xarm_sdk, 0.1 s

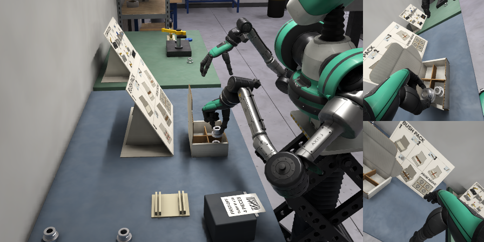R 306 -394 188, 0 0 -100, 100 0 0, 96, tips 15 -12 123, 21 106 124, 4 106 125, -13 107 122, -28 104 102. L 354 -65 106, 0 0 -100, -60 80 0, 13, tips 16 -27 124, 16 -65 126, 7 -45 63, -10 -43 56, -22 -42 51. Base. Camera 548 1037 717, -5 -88 -47, -100 6 -1
right.set_servo_cartesian([306.4, -393.6, 187.7, -180.0, 0.1, 90.0])
right.set_gripper_position(850)
right.move_thumb(14.9, -11.9, 123.1)
right.move_index(21.1, 105.6, 124.2)
right.move_middle(3.9, 106.2, 125.3)
right.move_ring(-12.5, 106.7, 121.6)
right.move_little(-28.2, 104.3, 102.2)
left.set_servo_cartesian([353.7, -65.2, 106.1, 179.7, 0.0, -143.2])
left.set_gripper_position(118)
left.move_thumb(15.8, -26.7, 123.9)
left.move_index(15.5, -65.0, 125.6)
left.move_middle(6.6, -45.1, 62.9)
left.move_ring(-10.4, -43.3, 55.6)
left.move_little(-21.9, -41.8, 50.7)
base.move(0.0, 0.0, 0.0)

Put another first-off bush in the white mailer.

right.set_servo_cartesian([306.3, -393.6, 187.6, -180.0, 0.0, 90.0])
left.set_servo_cartesian([353.8, -108.6, 103.9, 180.0, 0.1, -146.2])
left.set_gripper_position(0)
left.move_thumb(16.4, -43.1, 119.2)
left.move_index(17.3, -48.0, 119.6)
left.move_ring(-10.6, -43.6, 55.4)
left.move_little(-21.5, -41.8, 50.7)
base.move(0.0, -0.2, 0.0)
